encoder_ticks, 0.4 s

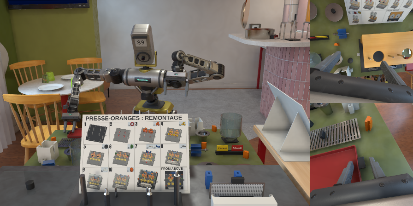R joints 63 93 -93 114 59 -17 23, 435 -397 22, 69 20 -69, 27 -96 0, 44. L joints 138 70 -103 117 107 -100 47, 375 300 310, 29 0 -96, 0 -100 0, 110. Torso joints 255. Base. Camera 1851 689 762, -90 -31 -31, -32 95 -2
2760,3111,992,3345,2724,1855,2315,44,3619,2841,881,3378,3265,910,2587,110,255,0,0,2048

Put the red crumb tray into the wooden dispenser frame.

2759,3110,991,3345,2720,1856,2319,9,3619,2842,881,3378,3265,910,2587,110,255,0,0,2048
